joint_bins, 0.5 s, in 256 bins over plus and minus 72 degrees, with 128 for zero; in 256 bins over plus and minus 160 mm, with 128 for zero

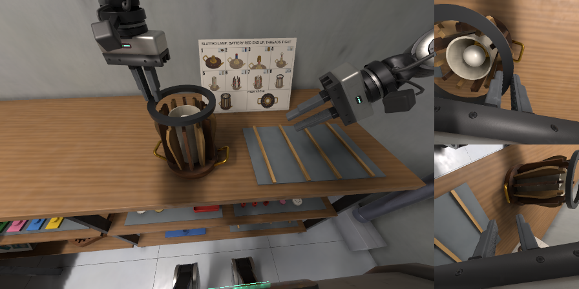R joints 97 84 -87 120 -54 64 44, 374 -216 206, 16 69 -71, 16 69 71, 31. L joints 127 28 -114 91 -58 85 42, 452 118 244, 0 -1 -100, 22 98 0, 14. Torso joints 413. Base. Head -5 48. Camera 119 -7 424, 67 -6 -74, -9 -100 0

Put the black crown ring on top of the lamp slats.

128 128 128 128 128 128 128 71 127 129 127 129 126 126 127 0 128 128 128 128 128 128
